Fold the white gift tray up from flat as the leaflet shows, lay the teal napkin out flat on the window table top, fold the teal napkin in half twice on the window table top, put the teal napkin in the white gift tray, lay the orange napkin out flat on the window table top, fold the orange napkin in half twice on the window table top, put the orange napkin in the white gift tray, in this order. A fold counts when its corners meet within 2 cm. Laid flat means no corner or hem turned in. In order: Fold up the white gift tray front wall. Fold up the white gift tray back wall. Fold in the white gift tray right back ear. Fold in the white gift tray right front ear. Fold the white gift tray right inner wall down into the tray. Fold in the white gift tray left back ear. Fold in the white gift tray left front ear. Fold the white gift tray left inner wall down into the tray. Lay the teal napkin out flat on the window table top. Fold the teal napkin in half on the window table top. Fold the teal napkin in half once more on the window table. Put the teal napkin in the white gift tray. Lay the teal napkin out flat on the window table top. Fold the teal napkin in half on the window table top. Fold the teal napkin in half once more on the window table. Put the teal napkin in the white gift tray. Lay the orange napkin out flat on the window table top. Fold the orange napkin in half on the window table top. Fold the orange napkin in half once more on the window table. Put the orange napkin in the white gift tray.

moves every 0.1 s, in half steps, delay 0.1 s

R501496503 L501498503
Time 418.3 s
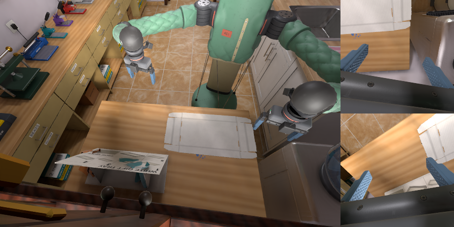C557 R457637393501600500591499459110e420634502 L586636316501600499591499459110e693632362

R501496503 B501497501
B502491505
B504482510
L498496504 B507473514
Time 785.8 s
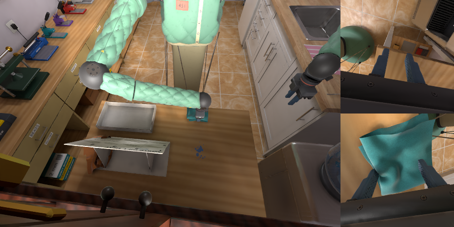C557 R531709385502597525511474596081e414606376 L635658368499600499492499400033e715572462

hold
R499498508
R500498515
R501498518
R501498518
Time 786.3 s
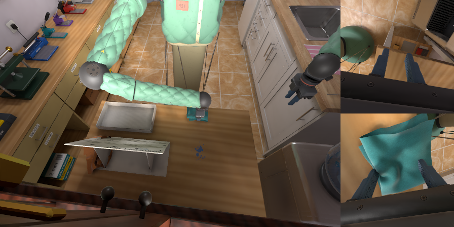C557 R531709386502597526511474596081e414607376 L635658368499600499492499400033e715572462

R500498517
R498496514500500500503
R497484503498500499500e507488494
R496470490492500499492
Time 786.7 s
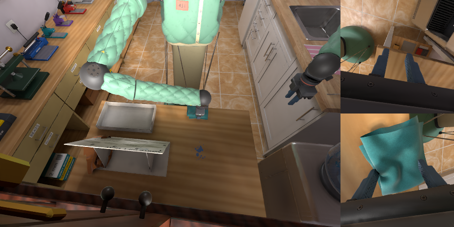C557 R532709389502597526511474596081e414607376 L635658368499600499492499400033e715572462

R494458493480498501500
R491450505469498502487
R490448513464498503500
R490450513462498504497
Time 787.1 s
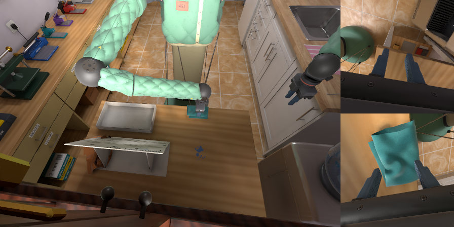C557 R531701388502599513511487599067e413599374 L635658368499600499492499400033e715572462

R493470523464498505500
R496490537464498505500
R497502544464498503500
R498504547462496502495e555514486
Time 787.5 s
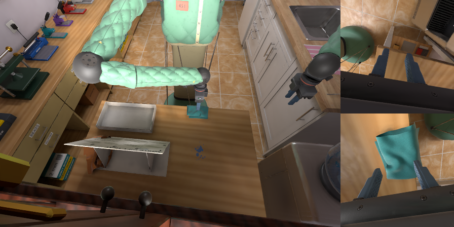C557 R529695393499599486509514599064e417594372 L635658368499600499492499400033e715572462

R498504549462498504500
R496502552462498504500
R495502550464498503500
R497500544466498504500
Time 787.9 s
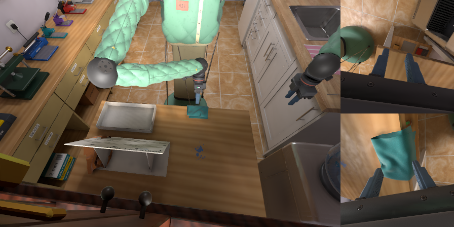C557 R529696403497591459507541591059e429599369 L635658368499600499492499400033e715572462

R499500530478498502500e527554507
R500498511491500501503e476566523
Re450570532
Re452570534
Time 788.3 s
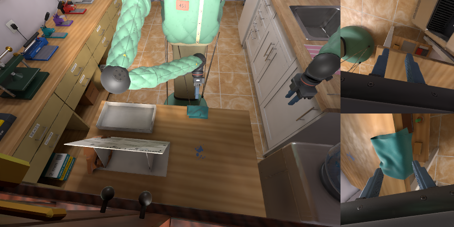C557 R529696409497583445505555583059e434610371 L635658368499600499492499400033e715573461

R498500504498498499497e455570536
Re458570539
Re462568541
Re464566541
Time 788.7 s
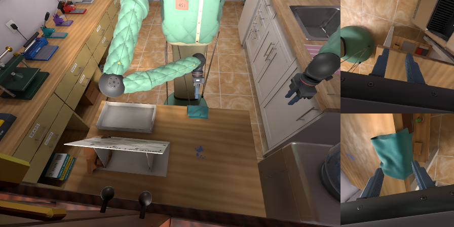C557 R529696409497583445505555583057e424626379 L635658368499600499492499400033e715572461

Re464566546
R497498501e468566547
Re472564549
Re477562551
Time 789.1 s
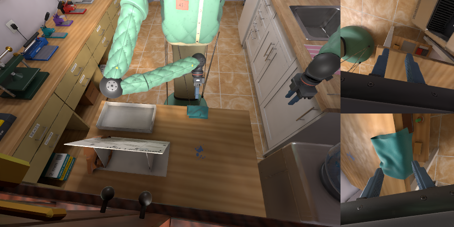C557 R529696409497583445505555583057e417640389 L635658368499600499492499400033e715572461

Re479560552
Re483560553
R499498502500500500500e485560554
Re488556556
